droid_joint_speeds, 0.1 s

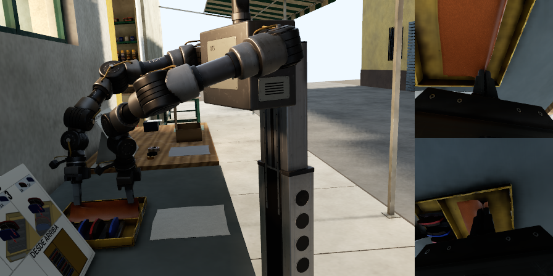R joints 83 11 -127 60 -38 15 -10, 641 -135 49, 10 24 -97, -35 -90 -26, 2. L joints 76 -3 -110 72 -56 1 -36, 476 -61 47, -10 -24 -97, -36 -90 26, 3. Torso joints 851. Base. Camera 710 1138 480, -40 -90 -20, -91 42 -6

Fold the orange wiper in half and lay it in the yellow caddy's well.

[-0.14, 0.05, -0.03, -0.07, 0.10, -0.03, -0.10, 0.96, -0.14, -0.15, -0.08, -0.26, 0.09, 0.00, -0.08, 0.95, 0.000, 0.000, 0.000, 0.00]
